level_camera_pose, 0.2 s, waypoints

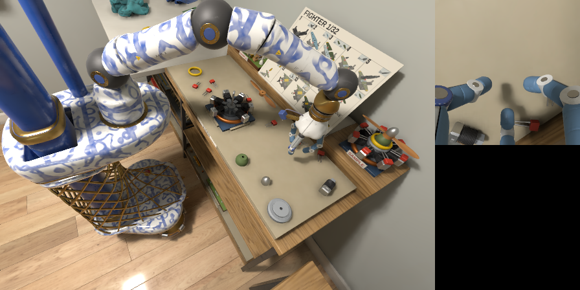R 323 530 413, 0 100 0, 74 0 67, 44, tips 0 -30 147, 26 15 147, -26 15 147. Base. Camera 1451, 8 80 60, 99 -10 0
R581632353500600500574500567044t500500500i500500500m500500500 B500500500

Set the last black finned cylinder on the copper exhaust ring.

R581632353500600500574500567043 B502486500
